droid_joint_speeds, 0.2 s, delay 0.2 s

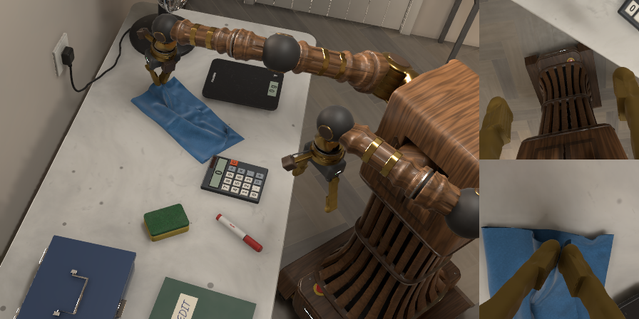R joints 114 17 -63 52 45 -70 36, 483 -643 793, -2 -19 -98, -100 7 0, 2. L joints 120 1 86 74 119 95 -106, 426 -62 920, 0 0 -100, 0 -100 0, 100. Torso joints 166. Camera 1096 444 1965, -42 -48 -77, -82 56 10

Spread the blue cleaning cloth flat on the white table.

[0.16, 0.00, -0.07, 0.21, -0.02, -0.08, 0.07, 0.98, 0.00, 0.00, 0.00, 0.00, 0.00, 0.00, 0.00, 0.00, 0.000]
